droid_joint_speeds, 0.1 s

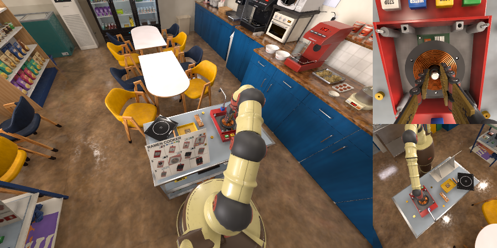R joints 36 53 22 58 0 46 -30, 629 -439 79, 0 -1 -100, 10 99 -1, 23. Torso joints 380. Base. Head -19 53. Camera 51 160 1014, 57 -19 -80, -33 -95 0

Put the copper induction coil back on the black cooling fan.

[0.00, 0.05, 0.01, -0.02, 0.00, -0.03, 0.00, 0.89, 0.000, 0.000, 0.000, 0.00, 0.00, 0.00]
